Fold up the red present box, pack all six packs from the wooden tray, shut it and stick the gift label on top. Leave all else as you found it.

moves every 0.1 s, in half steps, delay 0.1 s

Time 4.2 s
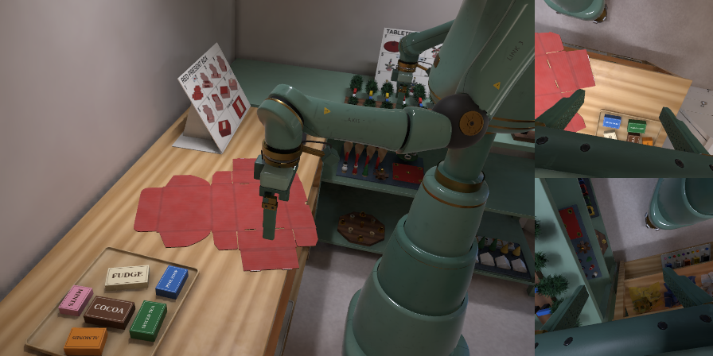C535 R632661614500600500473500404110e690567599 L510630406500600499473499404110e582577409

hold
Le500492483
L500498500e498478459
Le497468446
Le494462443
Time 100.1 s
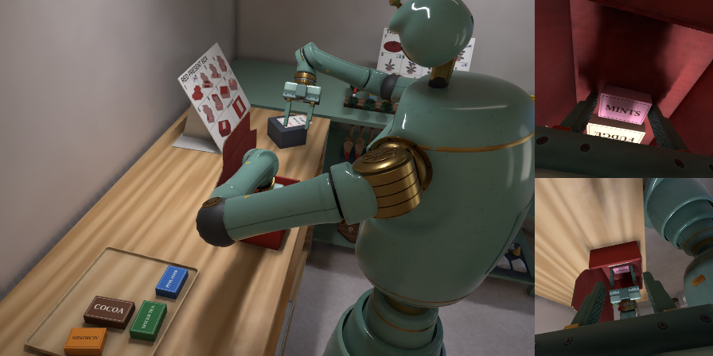C535 R530652540485582444597500474055e608628569 L507695488508596526404500530074e482631405

L500396489500504500500
L500400472499510501527
L498424434496522501500
L495450397493532501500
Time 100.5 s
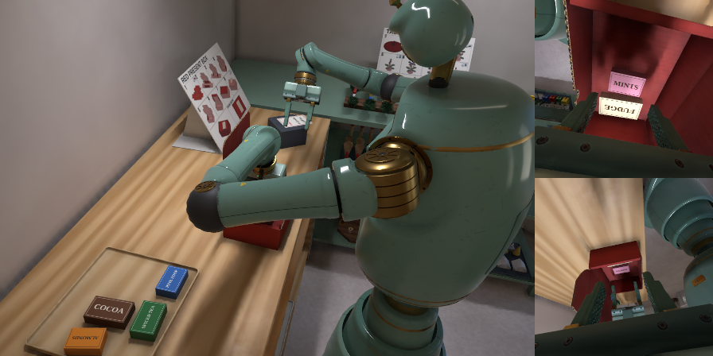C535 R530652540485582444597500474055e608628569 L507673482509596525407499537101e478619400

L493462376492538503500
L493468373493540504500
L485474373493542504500
L473482373492542506500
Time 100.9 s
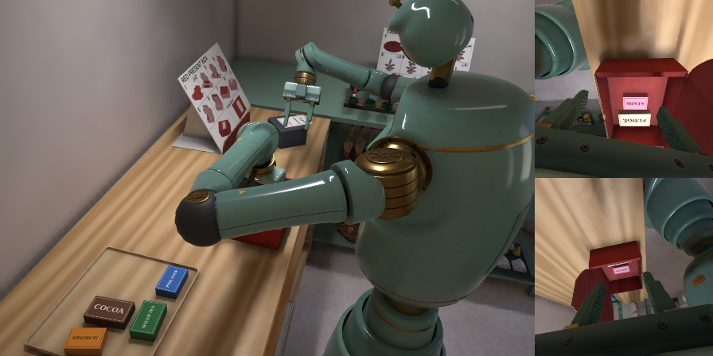C535 R530652540485582444597500474055e608628569 L505667459512598519419498559101e480612376

L456494376492542506500
L441502383492540506500
L431508388493540507500
L428510390494540506500
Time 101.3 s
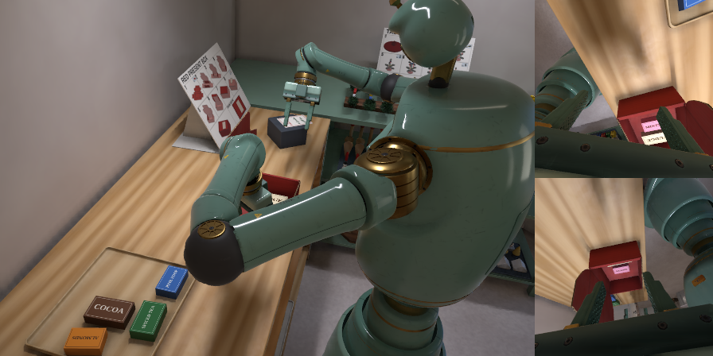C535 R530652540485582444597500474055e608628569 L495666433511599510440498580101e490608353

L423514393496542507500
L417518399494542509500
L406528413496540510500
L399536429496540510500
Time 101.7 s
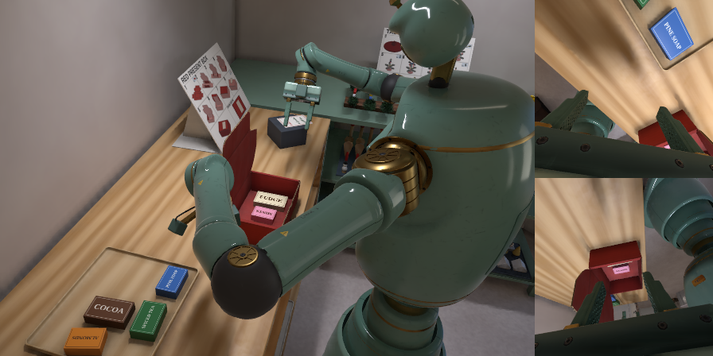C535 R530652540485582444597500474055e608628569 L478669412509600504468499595101e499605342

L395542439497540509500
L392544445499540510500
L389546445499540513500
L396544449499536510500
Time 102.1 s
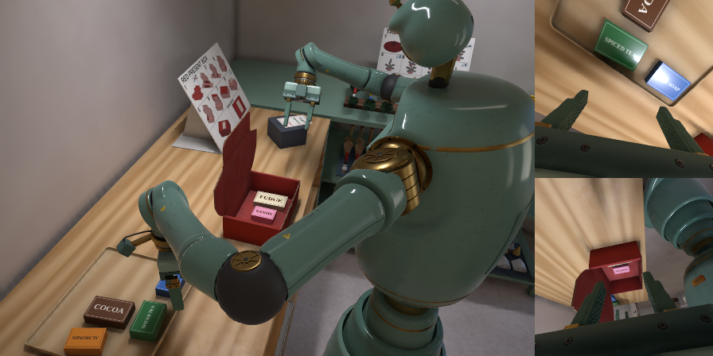C535 R530652540485582444597500474055e608628569 L456678399504600501497499600101e497608344

L433526468499524507500
L476508490
hold
hold
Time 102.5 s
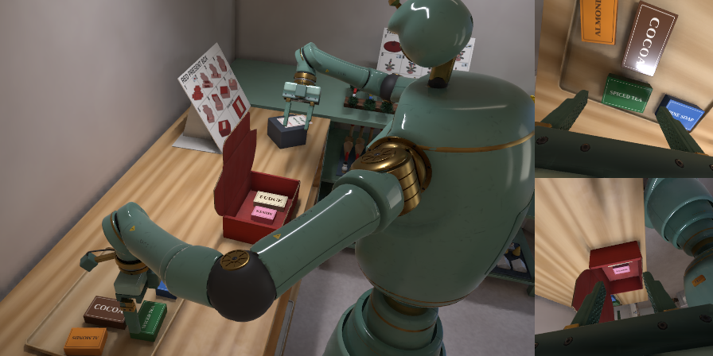C535 R530652540485582444597500474055e608628569 L445683393501600500511500599101e496610346

hold
hold
L503522500500504500500
L506546500500508500500
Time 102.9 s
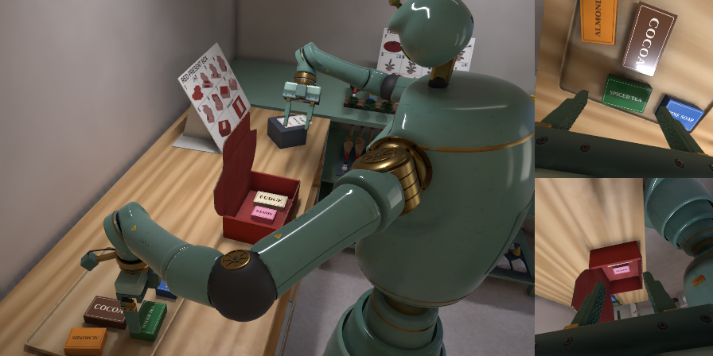C535 R530652540485582444597500474055e608628569 L445683393500600500511500599101e496610346

L504552501
L503546500
L503536500
L501526499
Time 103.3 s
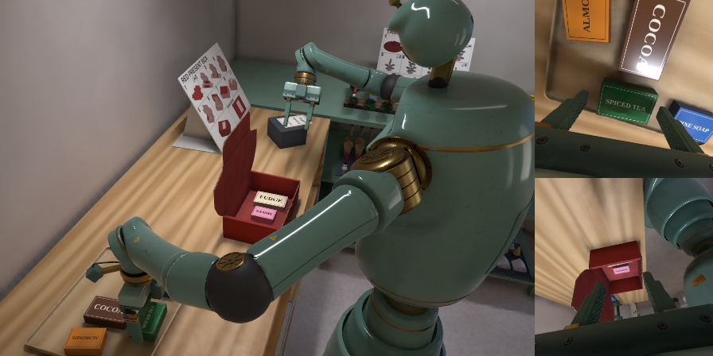C535 R530652540485582444597500474055e608628569 L445695394501600500515500599101e495614348

L500514500e497496503
L500504500501500501470
hold
hold
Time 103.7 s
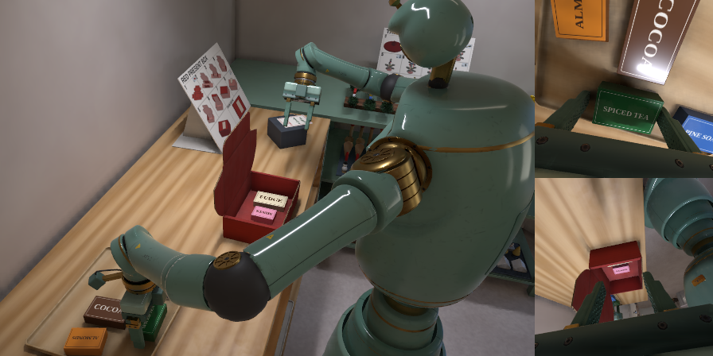C535 R530652540485582444597500474055e608628569 L445697394500600500515500599079e494613349

hold
L501494499
L501470499500500500491
L506444503500498500500
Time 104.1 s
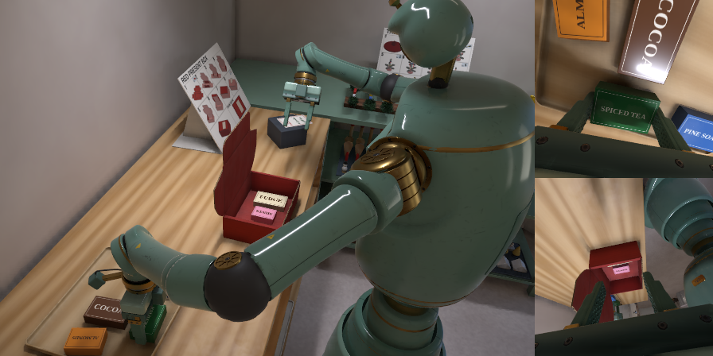C535 R530652540485582444597500474055e608628569 L445694394500600501515499599078e495612348

L528424520499488499500
L553418538499474499500
L577424556499462499500
L594436567500456497500
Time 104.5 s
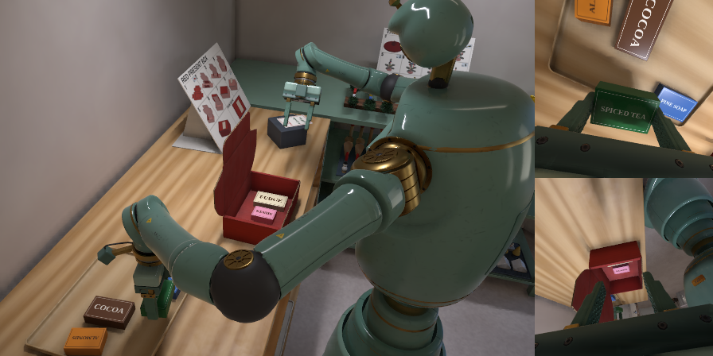C535 R530652540485582444597500474055e608628569 L455678401499600500497500600078e497607344

L603446572500452497500
L603456575500450497500
L606468581500450497500
L607478585500450497500
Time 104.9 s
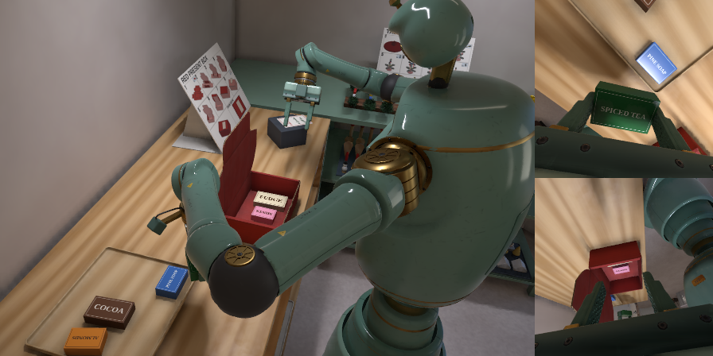C535 R530652540485582444597500474055e608628569 L477669417499600500462499593078e494607347

L606484587500450497500
L601488591500450497500e444504591
L587498602499450499500e439504619
L566508615499448499500
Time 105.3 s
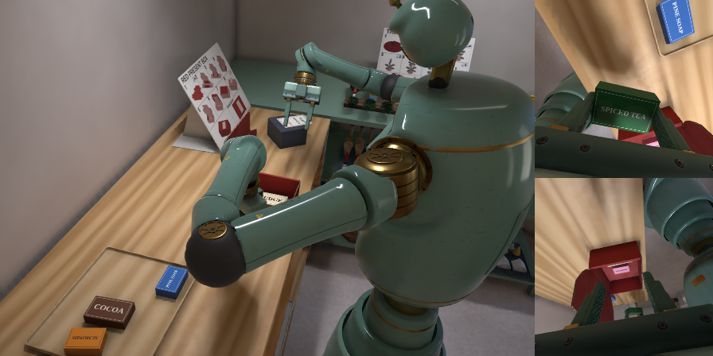C535 R530652540485582444597500474055e608628569 L497666437499600500431499572078e483609366

L541522624500448497500
L520530628501450499500
L511534631503450500500
L508532623501454501500
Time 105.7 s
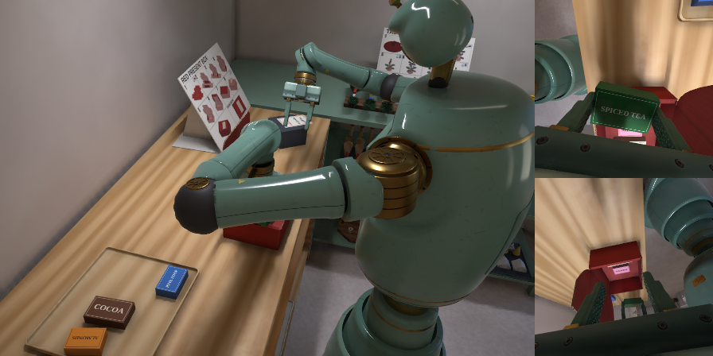C535 R530652540485582444597500474055e608628569 L502673467500600499407500538078e477612397

L505520578501472501500
L503506528
L503500503503498500500
hold
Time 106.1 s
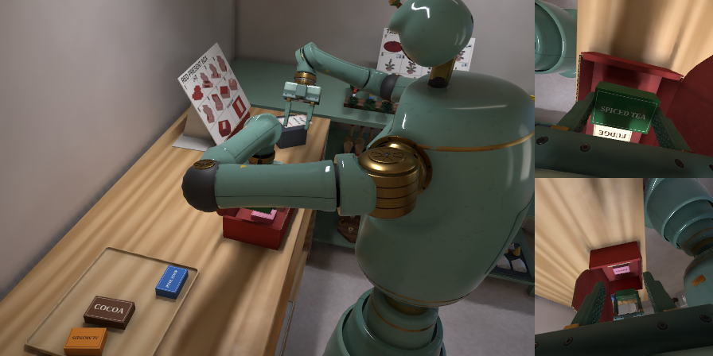C535 R530652540485582444597500474055e608628569 L502675474500600500405500530078e478614406

L501504501
L500530500
L500560497
L500574497
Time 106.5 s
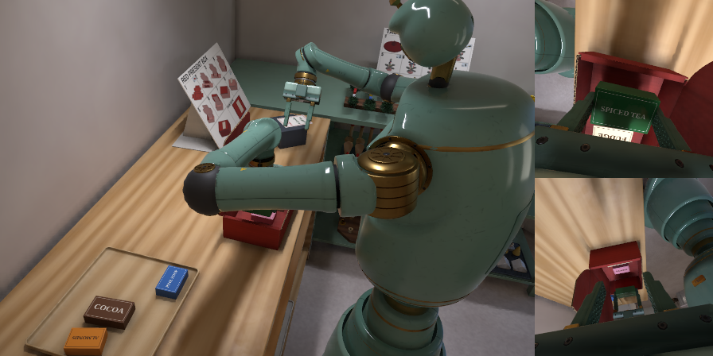C535 R530652540485582444597500474055e608628569 L502681474500600500405500530078e478618406

L501574499
L501564499
L501548499
L501528499
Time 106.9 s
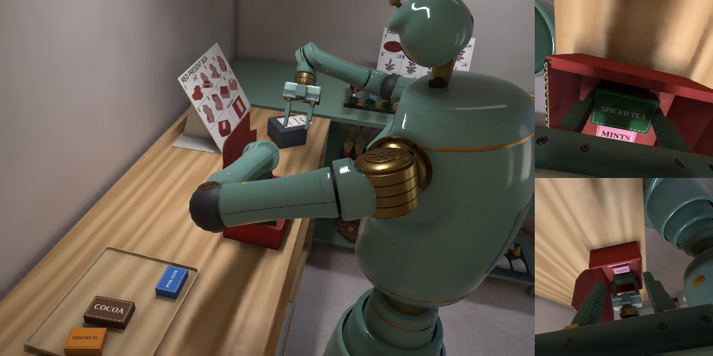C535 R530652540485582444597500474055e608628569 L502695474500600500405500530078e481627406

L501512499
L500504500
L500500500500498500514
L500498500500500500510
